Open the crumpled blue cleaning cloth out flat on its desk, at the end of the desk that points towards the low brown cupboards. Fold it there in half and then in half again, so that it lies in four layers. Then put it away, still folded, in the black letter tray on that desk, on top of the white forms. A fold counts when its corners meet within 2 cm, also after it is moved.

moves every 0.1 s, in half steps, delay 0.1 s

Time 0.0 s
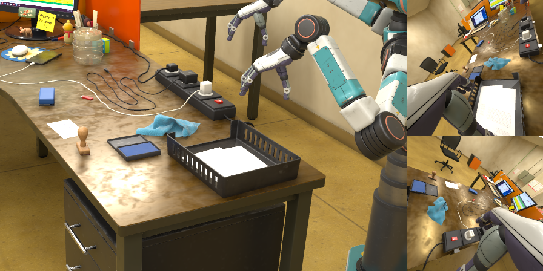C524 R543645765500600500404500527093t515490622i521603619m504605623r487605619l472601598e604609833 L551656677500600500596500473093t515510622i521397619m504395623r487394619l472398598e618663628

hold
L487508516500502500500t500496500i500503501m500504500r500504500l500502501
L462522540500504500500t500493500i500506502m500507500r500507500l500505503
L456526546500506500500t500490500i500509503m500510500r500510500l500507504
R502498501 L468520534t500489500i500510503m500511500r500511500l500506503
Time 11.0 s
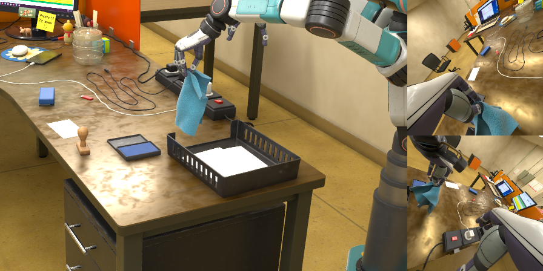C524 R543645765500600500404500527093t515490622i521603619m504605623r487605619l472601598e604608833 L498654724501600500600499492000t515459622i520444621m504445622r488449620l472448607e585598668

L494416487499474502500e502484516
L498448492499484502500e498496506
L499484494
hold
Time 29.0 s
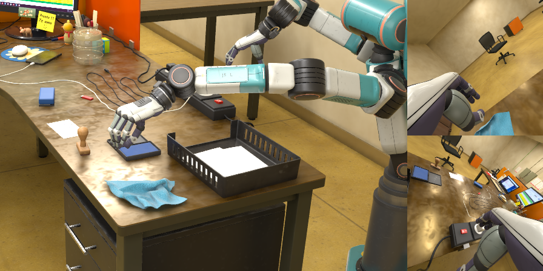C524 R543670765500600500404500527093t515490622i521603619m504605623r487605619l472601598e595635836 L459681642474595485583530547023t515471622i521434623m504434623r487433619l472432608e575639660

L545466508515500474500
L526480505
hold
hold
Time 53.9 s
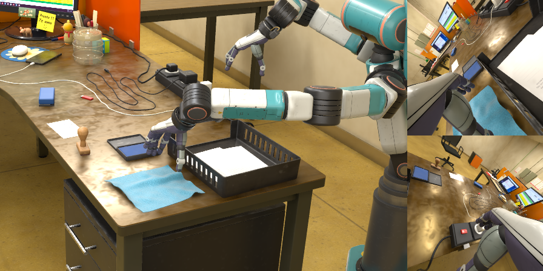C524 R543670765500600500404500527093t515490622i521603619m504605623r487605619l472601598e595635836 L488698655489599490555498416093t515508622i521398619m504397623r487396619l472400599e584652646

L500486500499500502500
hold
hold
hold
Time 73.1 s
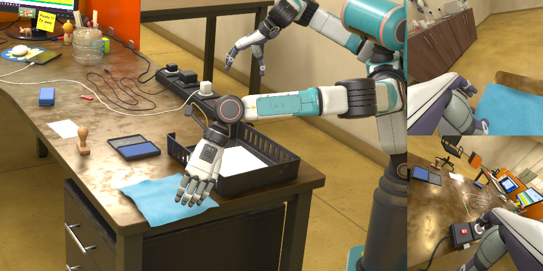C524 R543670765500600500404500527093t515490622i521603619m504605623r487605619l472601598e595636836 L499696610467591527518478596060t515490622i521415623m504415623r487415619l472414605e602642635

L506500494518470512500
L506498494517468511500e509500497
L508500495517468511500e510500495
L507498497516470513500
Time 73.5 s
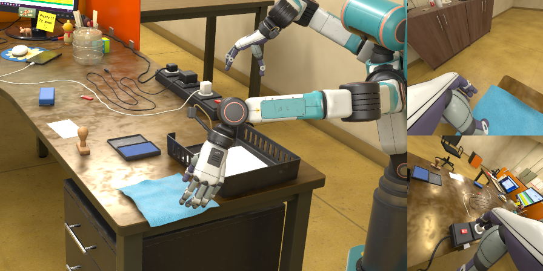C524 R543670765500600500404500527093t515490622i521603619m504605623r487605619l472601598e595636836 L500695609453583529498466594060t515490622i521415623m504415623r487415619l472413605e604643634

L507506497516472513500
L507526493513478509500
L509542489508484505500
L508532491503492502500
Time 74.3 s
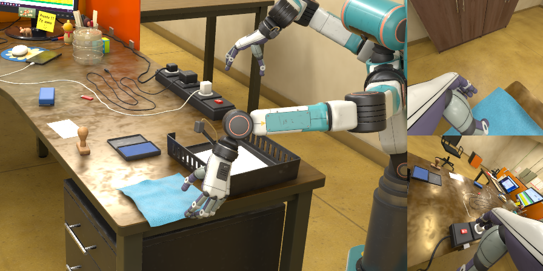C524 R543670765500600500404500527093t515490622i521603619m504605623r487605619l472601598e595635836 L502702606440575527482454587060t515490622i521415623m504415623r487415619l472413605e607649631

L498512503
L493536507
L489552514502502501500
L487546520
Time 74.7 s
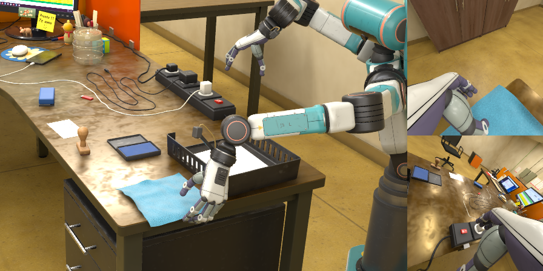C524 R543670765500600500404500527093t515490622i521603619m504605623r487605619l472601598e595635836 L500709608440575528483454587060t515490622i521415623m504415623r487415619l472413605e605650631

L487530527
L482510531499500502500
L486500525
L494498513
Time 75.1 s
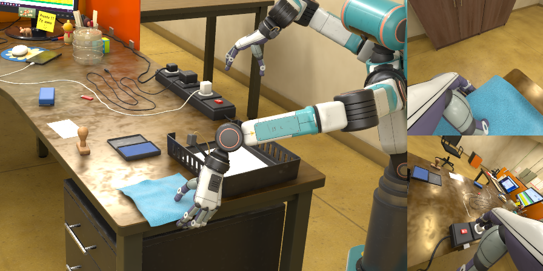C524 R543670765500600500404500527093t515490622i521603619m504605623r487605619l472601598e595635836 L497713614440575528483454587060t515490622i521415623m504415623r487415619l472413605e602649633

hold
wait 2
L502496497t500497500i500502500m500503500r500504500l500503501
L503492495500498500500t500495500i500504500m500505500r500506500l500504501
L503490495m500505500l500504501
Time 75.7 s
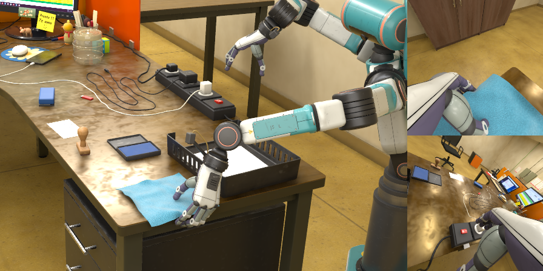C524 R543670765500600500404500527093t515490622i521603619m504605623r487605619l472601598e595635836 L497712614439575528483454587057t515489622i521416623m504416623r487417619l472415605e602648634

L502488497i500503500m500505500r500505500l500504501
L502490497i500503500m500505500r500505500
L503490495t500499500i500504500m500505500r500505500
L502492494t500498500m500505500r500505500l500504501
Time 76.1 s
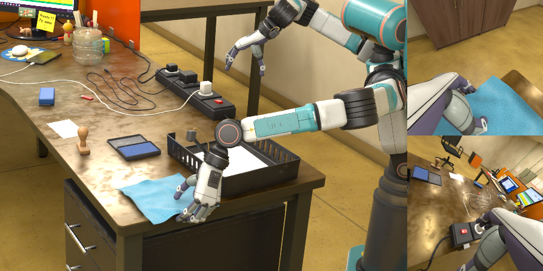C524 R543670765500600500404500527093t515490622i521603619m504605623r487605619l472601598e595635836 L497710613439575527482454587048t515485622i521420623m504423623r487423619l472419607e602648633

L502492494t500497500i500504500m500505500r500505500l500505501
L500494496t500497500i500505500m500505500r500505500
L502494494t500496500i500506500m500505500r500504500l500505501
L503494495t500496500i500506500m500505500r500504500l500505500
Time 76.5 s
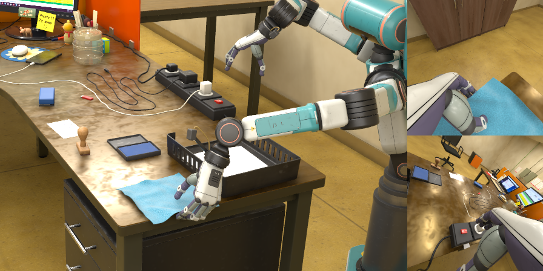C524 R543670765500600500404500527093t515490622i521603619m504605623r487605619l472601598e595635836 L497709612439575527482454587041t515482622i521425623m504428623r487429619l472424607e603648633

L502494497t500495500i500506500m500505500r500504500l500505500
L499494497t500495500i500506500m500505500r500504500l500504500
L499494497t500495500i500507500m500505500r500504500l500506500
L501494498t500495500i500507499m500505500r500504500l500506500
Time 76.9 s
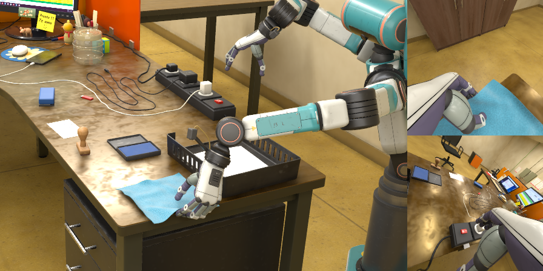C524 R543670765500600500404500527093t515490622i521603619m504605623r487605619l472601598e595635836 L498708611439575527482454587029t515477622i521432623m504434623r487433619l472430608e603648633

L502494497t500495500i500506499m500505500r500504500l500506500
L500496496t500495500i500505499m500505500r500504500l501505500
L500500496t499495500i500502500m500505500r500504500l501504500
L500502496t499494500m500505500r500504500l500505500
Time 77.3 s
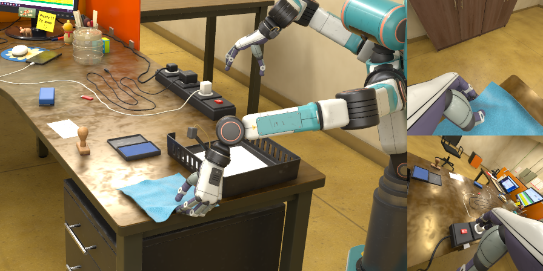C524 R543670765500600500404500527093t515490622i521603619m504605623r487605619l472601598e595635836 L498707610439575527482454587017t516472622i521440622m504440623r487438619l472437608e603648633

L503502495t500494500m500505500r500504500l500505500
L503502495t500494500i500502500m500505500r500504500l500505500
L502502494t500494500i500504499m500505500r500504500l500506499
L500500496t500494500i500504499m500505500r500505500l500505499
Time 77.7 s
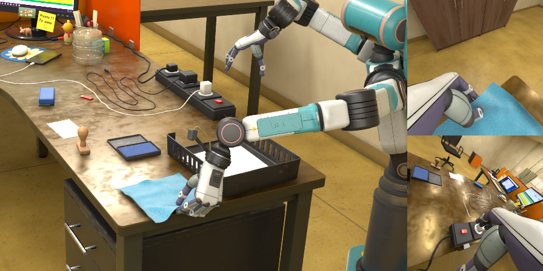C524 R543670765500600500404500527093t515490622i521603619m504605623r487605619l472601598e595635836 L498708609439575527482454587007t515465622i521441622m504446623r487443619l472442608e603648633

L502500497t500494500i500504499m500505500r500505500l500505499
Lt500494500r500505500l500504499
L500496500498500499500t500493499r500505500
L497482505487500491500t500492499i500503499
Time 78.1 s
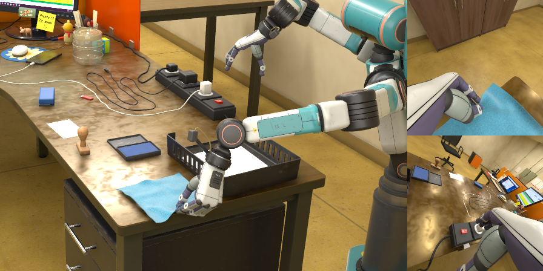C524 R543670765500600500404500527093t515490622i521603619m504605623r487605619l472601598e595635836 L498708608439575527482454587000t515461623i521445621m504450624r487449619l472449606e603649633

L493468510474500485500
L491460518469500482500t500497498
L489462521467500481500i500502499
L484464525467500481500i500501500
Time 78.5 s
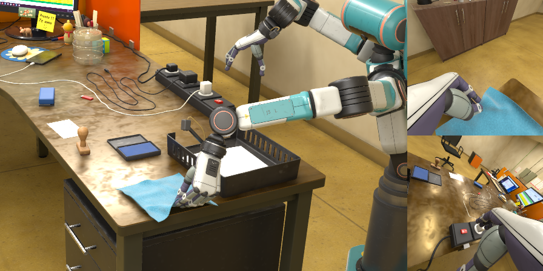C524 R543670765500600500404500527093t515490622i521603619m504605623r487605619l472601598e595635836 L497703610447583515479470593000t515459624i521445621m504449625r487452619l472450606e598641638

L479468532467500481500i500497501
L476470537467500481500t500497499i500495502
L476474541467500481500i500499501
L473480545467500481500i500503499
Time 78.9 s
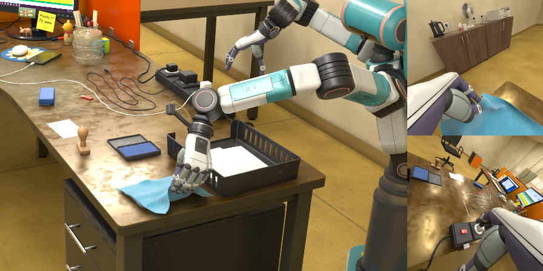C524 R543670765500600500404500527093t515490622i521603619m504605623r487605619l472601598e595635836 L493696616459591492477498597000t516460623i521443622m504450624r487452619l472450606e587632651

L471484545467500481500
L469490549467500481500i500504499e446520565
L469494549467500481500i500501500e448538555
L470502547467500481500i500497501e451546554
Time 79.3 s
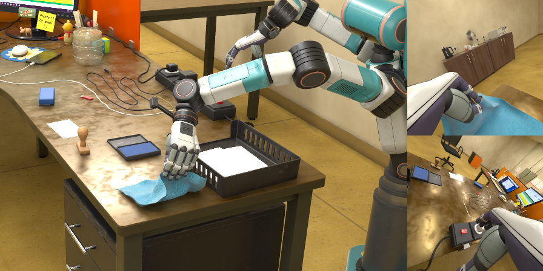C524 R543670765500600500404500527093t515490622i521603619m504605623r487605619l472601598e595636836 L487693625472591469478526594000t516460623i521445621m504450624r487452619l472450606e574633666

L469506549470500483500i500499500e454552556
Re497504501 L467520555477500488500i500503499e456562553
L465530554487500491500i500503499e463566550
L479518532i500496501e479540532
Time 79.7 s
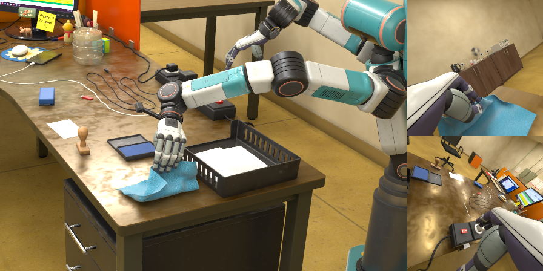C524 R543670765500600500404500527093t515490622i521603619m504605623r487605619l472601598e595636836 L480695636484585450483548586000t516460623i521445621m504450624r487452619l472450606e564645679

R503498499 L495506511i500496501e496516507
Le500500500
hold
Lt500493497i500497501m500504498r500498500l500498501
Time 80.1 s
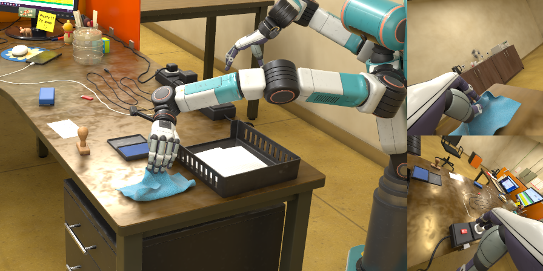C524 R543670765500600500404500527093t515490622i521603619m504605623r487605619l472601598e595636836 L478698640485584448484550585000t516460623i521441622m504450624r487452619l472450606e561650683

Lt501487495i500501500m501506497
Lt501483492i499504499m501507496r500498500
hold
Lt500486494i500505499l500501500
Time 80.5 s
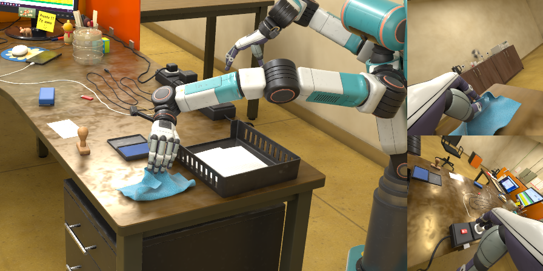C524 R543670765500600500404500527093t515490622i521603619m504605623r487605619l472601598e595636836 L478698640485584448484550585000t517455621i521440622m504450624r487451619l472448607e561650683

Li500505499r500501500
hold
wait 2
L500508504502500501500
L497516508505500503500
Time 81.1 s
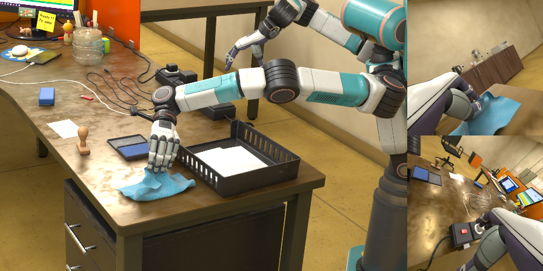C524 R543670765500600500404500527093t515490622i521603619m504605623r487605619l472601598e595636836 L478698640485584448484550585000t517454621i521440622m504450624r487451619l472449606e561650683

L496520509504500505500
L499522509504500505500
L499522509503502502500
L500520504
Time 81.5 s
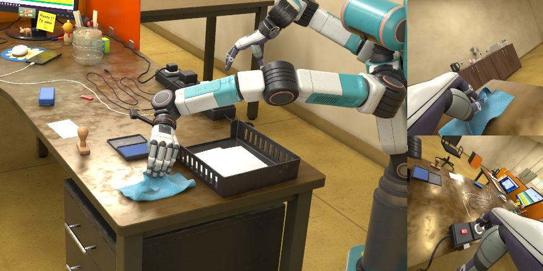C524 R543670765500600500404500527093t515490622i521603619m504605623r487605619l472601598e595636836 L477703643482585451482546587000t517454621i521440622m504450624r487451619l472449606e561651683

L501512503
hold
hold
hold
hold
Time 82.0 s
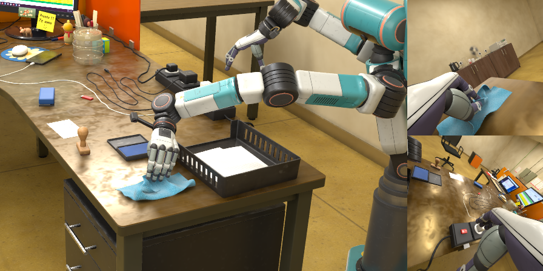C524 R543670765500600500404500527093t515490622i521603619m504605623r487605619l472601598e595636836 L477705643482585451483546587000t517454621i521440622m504450624r487451619l472449606e560653683

Lt499495496i500502499m500501498r500495501l499495501
L499498502t498508500i500496501m500491501r500490501l499488502
Lt498518501i500492501m500483500r500484501l500485501
Lt498520502i500492501m500484500r500485499l501486500
Lt499514501i500495500m500488499l501490500
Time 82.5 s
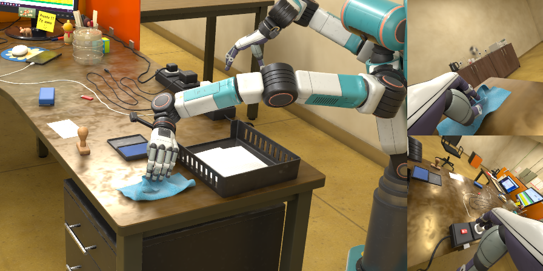C524 R543670765500600500404500527093t515490622i521603619m504605623r487605619l472601598e595636836 L477705643482585451483546587012t516464621i521435623m504439624r487439620l471437608e560653684

Lm500495499r500495499l500493500
Lt500501500
hold
hold
hold
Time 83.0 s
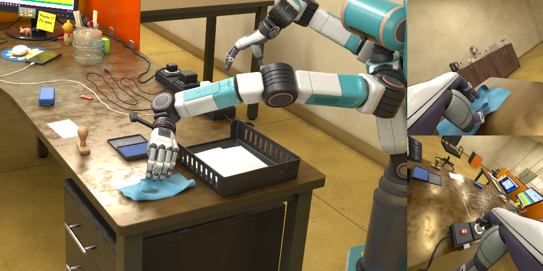C524 R543670765500600500404500527093t515490622i521603619m504605623r487605619l472601598e595636836 L477705643482585451483546587026t515473622i521432623m504431623r487432619l472428608e560653684

hold
hold
L501498503
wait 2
L499498502
hold
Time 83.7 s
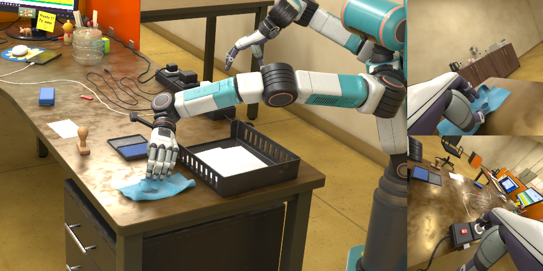C524 R543670765500600500404500527093t515490622i521603619m504605623r487605619l472601598e595636836 L477705644482585451483546587026t515473622i521432623m504431623r487432619l472428608e560653684

hold
hold
L501498498t500504500i500496500m500497500r500496500l501498500
L498498496499500502500t500507500i500493500m500493500r500492500l501495499
L497498491498502503500t500510500i500490500m500490500r500490500l501492499
